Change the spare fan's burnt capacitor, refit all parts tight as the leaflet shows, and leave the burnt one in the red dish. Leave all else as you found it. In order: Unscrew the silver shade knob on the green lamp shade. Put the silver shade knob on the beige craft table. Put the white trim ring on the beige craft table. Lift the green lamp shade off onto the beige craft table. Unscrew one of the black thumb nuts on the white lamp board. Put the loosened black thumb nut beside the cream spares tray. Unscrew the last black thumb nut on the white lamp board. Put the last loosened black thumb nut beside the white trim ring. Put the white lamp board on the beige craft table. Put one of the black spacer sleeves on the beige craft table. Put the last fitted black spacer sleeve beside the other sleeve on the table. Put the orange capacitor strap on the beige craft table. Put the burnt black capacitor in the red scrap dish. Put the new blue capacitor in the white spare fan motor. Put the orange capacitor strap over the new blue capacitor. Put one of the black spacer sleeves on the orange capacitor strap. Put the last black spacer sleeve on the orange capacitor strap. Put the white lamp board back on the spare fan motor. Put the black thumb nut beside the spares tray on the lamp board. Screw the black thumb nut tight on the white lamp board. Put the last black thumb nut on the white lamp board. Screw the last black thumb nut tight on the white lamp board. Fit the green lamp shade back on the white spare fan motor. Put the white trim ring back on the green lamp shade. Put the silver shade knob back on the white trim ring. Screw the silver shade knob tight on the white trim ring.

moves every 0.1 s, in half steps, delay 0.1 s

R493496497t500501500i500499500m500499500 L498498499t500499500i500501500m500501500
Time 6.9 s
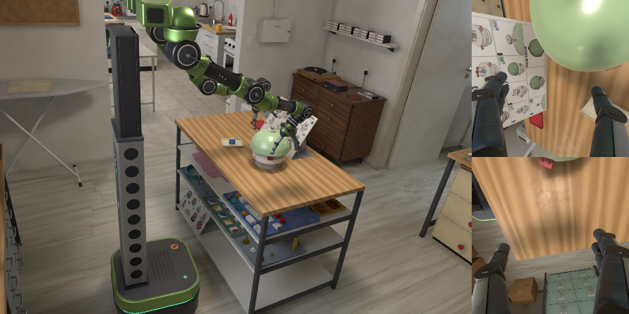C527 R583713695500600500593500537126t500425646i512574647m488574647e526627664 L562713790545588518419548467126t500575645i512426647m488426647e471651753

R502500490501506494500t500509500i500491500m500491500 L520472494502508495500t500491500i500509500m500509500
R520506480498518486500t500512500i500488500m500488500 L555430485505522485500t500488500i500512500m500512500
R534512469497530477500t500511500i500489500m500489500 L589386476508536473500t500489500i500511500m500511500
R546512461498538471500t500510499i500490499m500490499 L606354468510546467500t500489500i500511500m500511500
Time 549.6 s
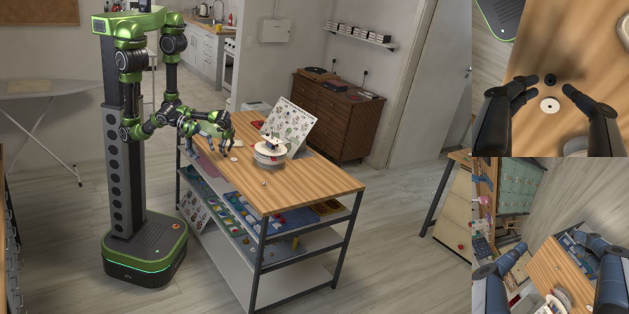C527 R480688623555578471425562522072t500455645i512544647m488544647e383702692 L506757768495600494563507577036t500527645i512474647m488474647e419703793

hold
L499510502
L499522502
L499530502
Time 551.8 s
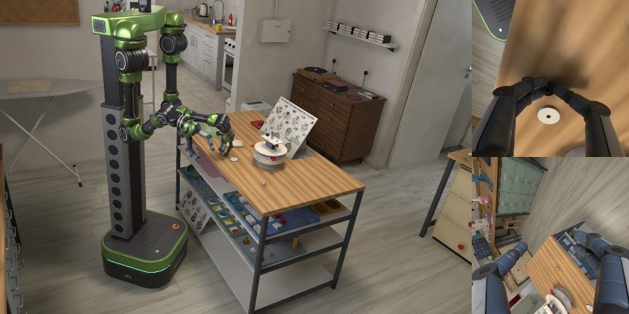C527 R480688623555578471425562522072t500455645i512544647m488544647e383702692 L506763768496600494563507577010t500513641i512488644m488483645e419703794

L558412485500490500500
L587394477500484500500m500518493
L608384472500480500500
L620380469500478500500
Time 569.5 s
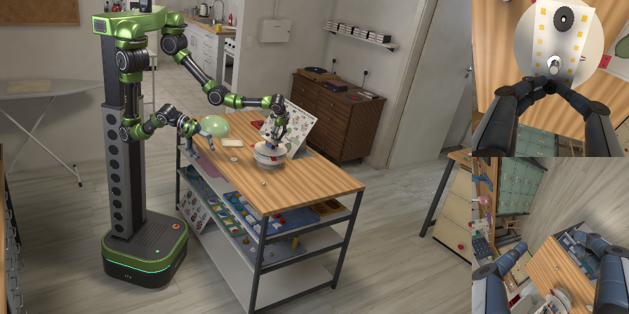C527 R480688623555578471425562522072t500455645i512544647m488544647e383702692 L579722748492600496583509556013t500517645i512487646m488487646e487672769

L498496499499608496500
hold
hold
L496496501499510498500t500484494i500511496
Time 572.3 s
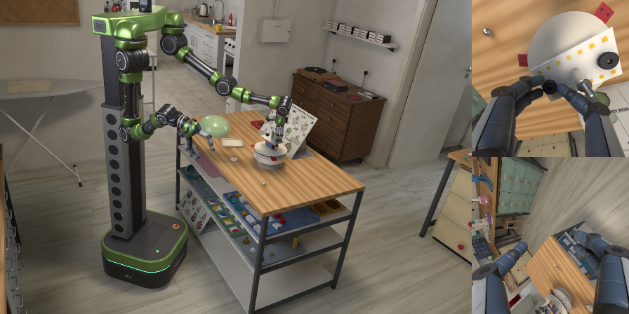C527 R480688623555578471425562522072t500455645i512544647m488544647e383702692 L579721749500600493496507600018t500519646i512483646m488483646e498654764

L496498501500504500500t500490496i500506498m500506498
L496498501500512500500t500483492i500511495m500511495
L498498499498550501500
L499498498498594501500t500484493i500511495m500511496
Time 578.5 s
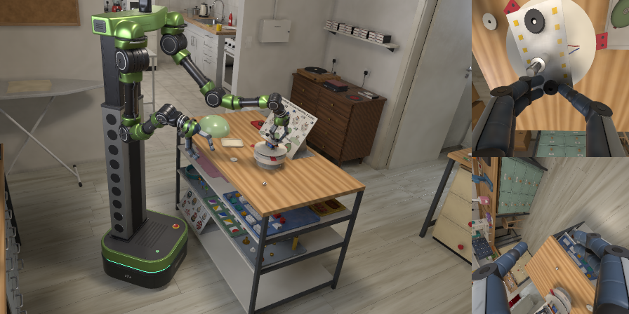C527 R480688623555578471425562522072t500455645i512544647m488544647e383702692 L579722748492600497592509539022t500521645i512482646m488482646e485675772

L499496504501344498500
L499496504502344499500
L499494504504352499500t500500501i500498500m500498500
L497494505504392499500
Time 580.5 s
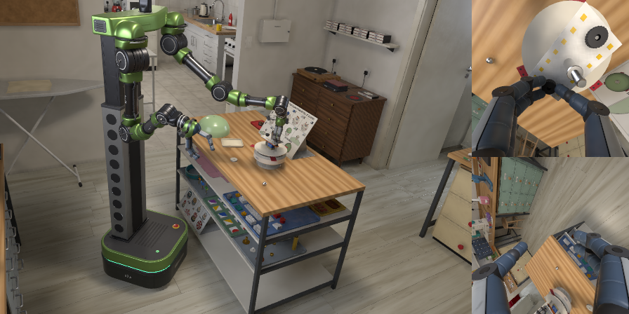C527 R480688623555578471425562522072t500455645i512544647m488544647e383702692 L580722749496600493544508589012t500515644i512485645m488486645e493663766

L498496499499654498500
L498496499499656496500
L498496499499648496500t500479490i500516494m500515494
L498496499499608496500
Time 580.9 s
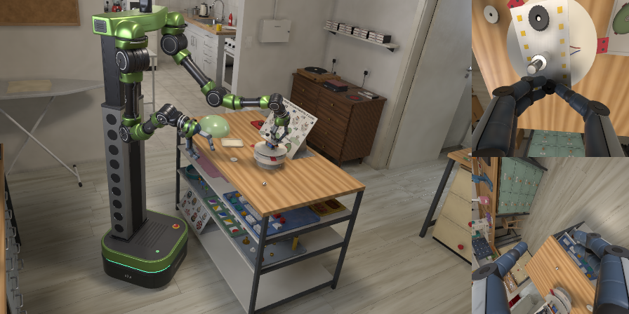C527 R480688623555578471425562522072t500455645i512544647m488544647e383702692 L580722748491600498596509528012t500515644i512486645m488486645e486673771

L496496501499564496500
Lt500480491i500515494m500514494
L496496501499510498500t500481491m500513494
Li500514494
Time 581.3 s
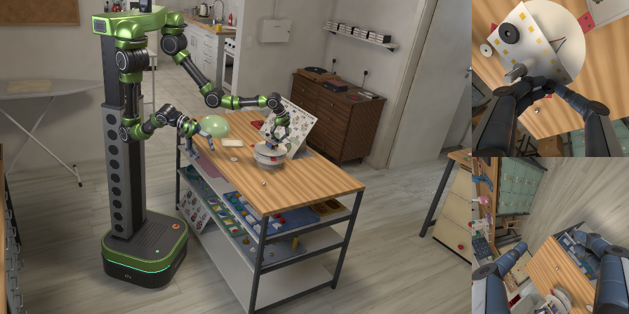C527 R480688623555578471425562522072t500455645i512544647m488544647e383702692 L580722748493600501599507491012t500515644i512485646m488486645e484676774

Lt500482492
Lt500486494i500511495m500510496
L496496501500498500500t500495498i500504499m500503499
L497496503500488500500t500501500i500499500m500499500
L497496503500450500500t500502500i500498500m500498500
L497498503500406500500t500502500i500497500m500497500
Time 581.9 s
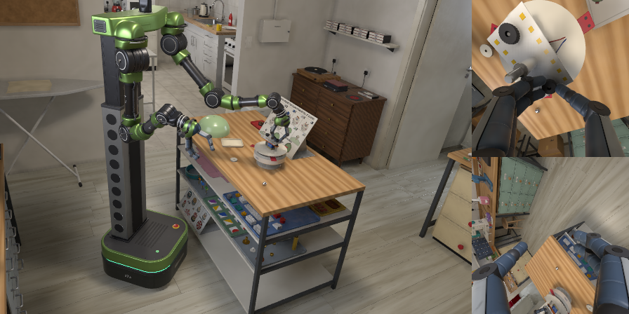C527 R480688623555578471425562522072t500455645i512544647m488544647e383702692 L579722748493600501599507492015t500517644i512485646m488485645e483677774

L497498503500370500500i500497500
L497498505502354499500t500500499m500498500
L499496502501348498500t500500499
L499496502501346498500
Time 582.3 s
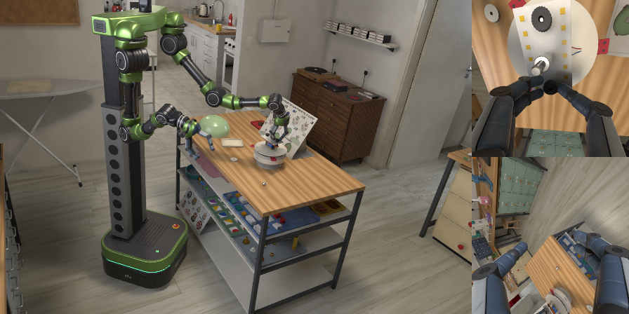C527 R480688623555578471425562522072t500455645i512544647m488544647e383702692 L579722748492600496587509548021t500520644i512482646m488482645e486673770

L499496502503344497500
L497496503504352499500t500499500
L497496505504392499500
L495494505504436499500
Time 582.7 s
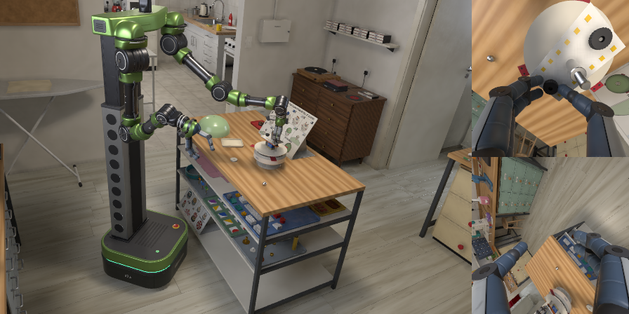C527 R480688623555578471425562522072t500455645i512544647m488544647e383702692 L579722748498600492523508597021t500520644i512481646m488482645e495661765

hold
Li500499500m500499500
Lt500501501i500498500m500498500
Lt500502502m500497501
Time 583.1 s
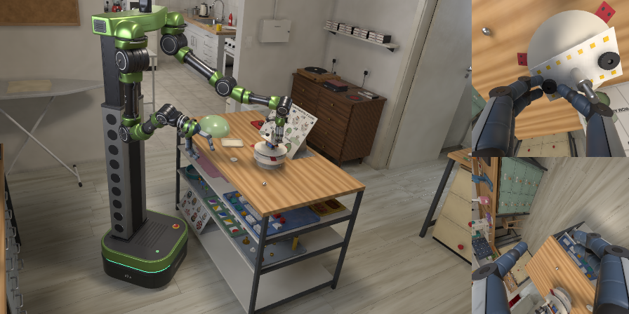C527 R480688623555578471425562522072t500455645i512544647m488544647e383702692 L579722749501600494496506600021t500519644i512481646m488482645e498654764

Lt500499502i500503501m500502501
L498498501498502501500t500497501
L498498501498504501500t500495500m500504500
Lt500498500i500501500m500501500
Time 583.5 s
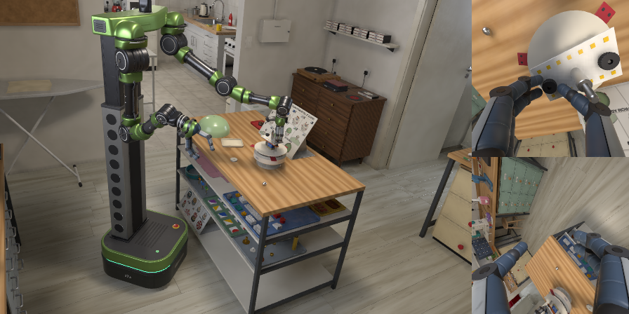C527 R480688623555578471425562522072t500455645i512544647m488544647e383702692 L579722749501600494495506600020t500519646i512482647m488481646e498654764

L496498501500504500500t500493497i500504498m500504498
L496498501500504500500t500487494i500509496m500508497
L496498501500512500500t500484493i500512495m500511496
L498498501500550500500t500483492i500513495m500512496
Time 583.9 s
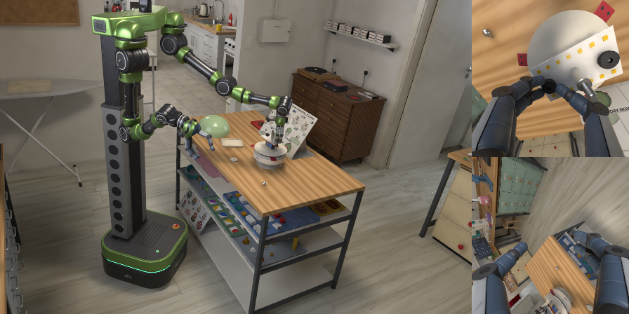C527 R480688623555578471425562522072t500455645i512544647m488544647e383702692 L579722749500600493498507600015t500516645i512484646m488485645e498654764

L500498500500594500500t500481491i500515494m500513495
L500498500500628500500
L499496498500646500500i500515494
L498496499499652498500
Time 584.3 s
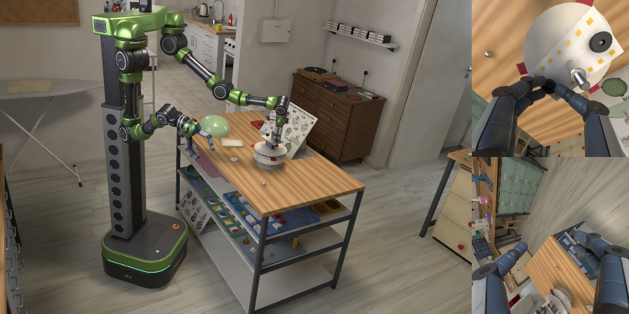C527 R480687623555578471425562522072t500455645i512544647m488544647e383702692 L580722749497600493535508593013t500515644i512485646m488486645e493663766

L498496499501654498500
L498496499499656496500
L498496499499648496500
L498496501499608496500
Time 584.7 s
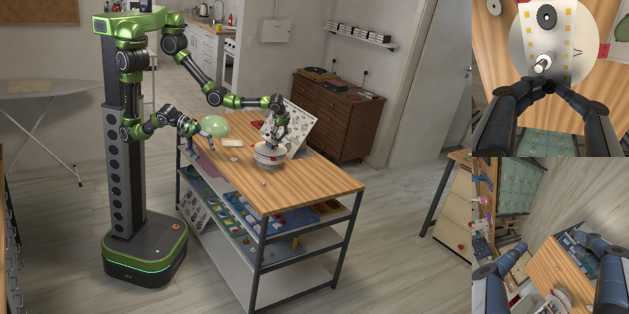C527 R480688623555578471425562522072t500455645i512544647m488544647e383702692 L580722748492600497592509537012t500515644i512485646m488486645e486673771

L496496501499562496500
hold
L497496503499510498500
hold
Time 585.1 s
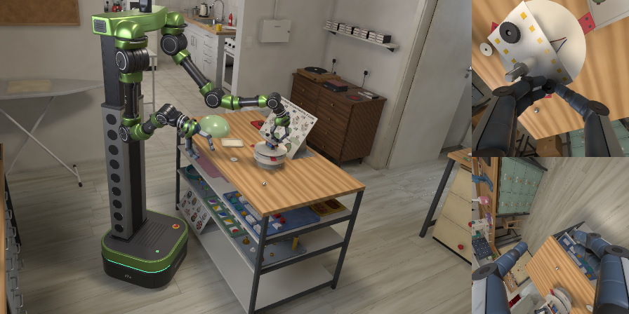C527 R480688623555578471425562522072t500455645i512544647m488544647e383702692 L580722748493600501599507492012t500515644i512485646m488486645e483677774

hold
hold
L497498503500498500500t500486494i500511496m500509496
L497498503500490500500t500495498i500504499m500503499
L497498503500452500500t500501500i500499500m500499500
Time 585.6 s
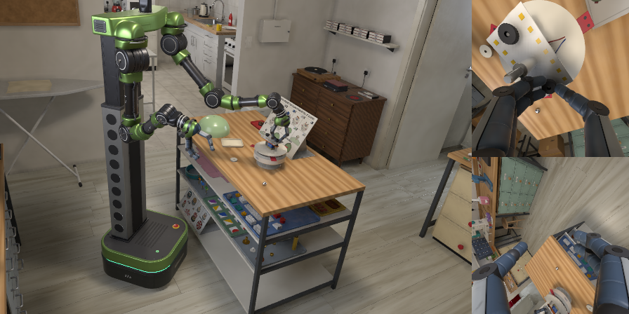C527 R480688622555578471425562522072t500455645i512544647m488544647e383702692 L580722748493600501599507491013t500515644i512485646m488486645e483677774

L497498503500410500500t500502500i500498500m500498500
L497498505500376500500t500503500i500497500m500497500
L497498505500360500500i500497500m500497500
L497498503502354499500
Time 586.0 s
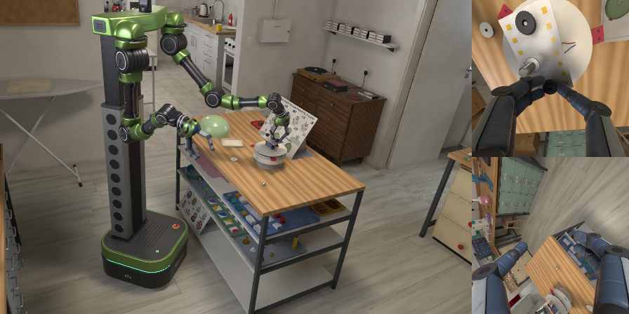C527 R480688623555578471425562522072t500455645i512544647m488544647e383702692 L579722748492600498596508527019t500519645i512483646m488484645e484675772

L499496502501354498500
L499496502503352497500
L497496503504358499500
L497494505504390499500
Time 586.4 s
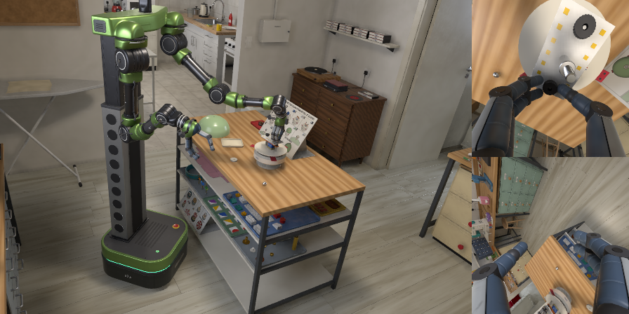C527 R480688623555578471425562522072t500455645i512544647m488544647e383702692 L579722748496600493548508587021t500520645i512481646m488482645e491666767

L495494505502426499500
L495496505502460499500
L497496503500480500500t500501500i500499500m500498500
Lt500502501i500498501m500498501
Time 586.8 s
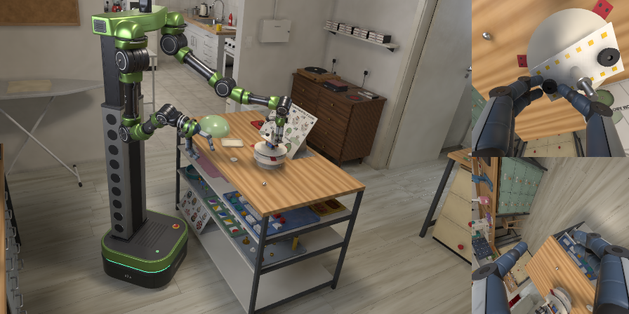C527 R480688623555578471425562522072t500455645i512544647m488544647e383702692 L579722749500600493500507600021t500520645i512481646m488482645e498656765

Lm500497501
Lt500502501
Li500499500
hold
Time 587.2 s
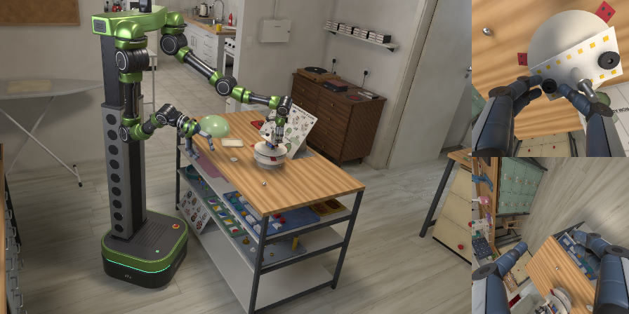C527 R480688623555578471425562522072t500455645i512544647m488544647e383702692 L579722749500600493496507600026t500522646i512479647m488479646e499654764

hold
L494498502t500495500i500505500m500504500
L494498500
L494500500500502500500t500495500i500505500m500504500
L496498499500504500500t500496500i500504500m500504500
Lt500494498i500504499m500503499
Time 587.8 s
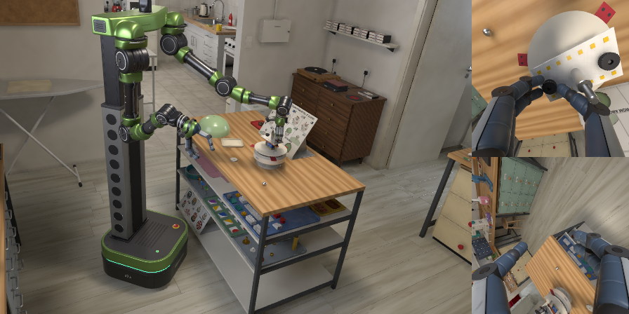C527 R480688623555578471425562522072t500455645i512544647m488544647e383702692 L579722749500600493496507600018t500518646i512483647m488482646e498654764

L498498501500512500500t500488494i500509496m500508497
L498498501500550500500t500484492i500511495m500510496
L500498500498594501500t500486494i500509496m500509497
L499496498500628500500t500485494i500511496m500510497
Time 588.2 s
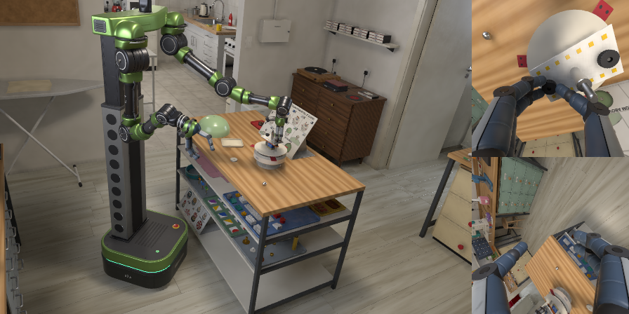C527 R480688623555578471425562522072t500455645i512544647m488544647e383702692 L579722749499600493504507600014t500516644i512486646m488485646e497656765

L499496498499646498500t500482492i500512495m500512495
L498496499499652498500i500513495
L498496499499656498500i500512495
L497496497501656498500m500511496
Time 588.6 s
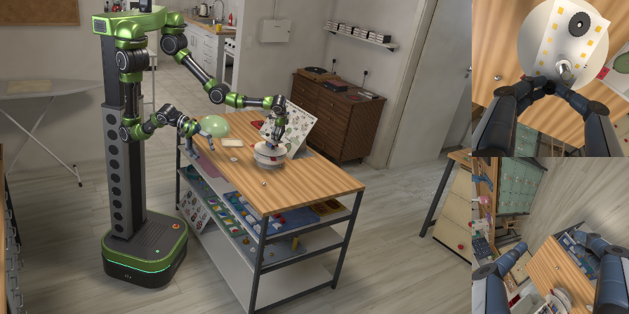C527 R480687623555578471425562522072t500455645i512544647m488544647e383702692 L579722748494600494569509572013t500516644i512486646m488486645e489669768

L497496497499648496500
L498496499498608494500
hold
L496496499499528496500
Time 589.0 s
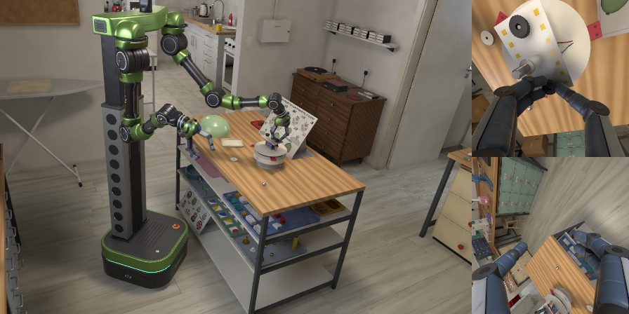C527 R480688623555578471425562522072t500455645i512544647m488544647e383702692 L579722748492600500600508502013t500516644i512487646m488486645e484676773

hold
L496496499500504500500t500483493i500511496m500510496
hold
Lt500487495i500508497m500508497
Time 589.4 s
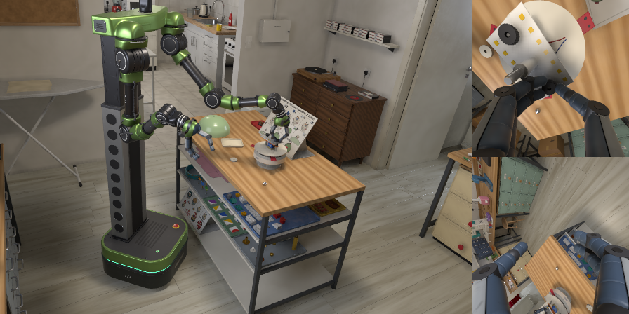C527 R480688623555578471425562522072t500455645i512544647m488544647e383702692 L579722748493600501599507490013t500516644i512486646m488485645e483677774

L496496501500498500500t500496499i500503499m500503499
L496496501500488500500t500501500i500499500m500499500
L496496501500450500500t500502500i500498500m500498500
L496498501500406500500t500503500i500497500m500497500
L497498503500370500500i500497500m500497500
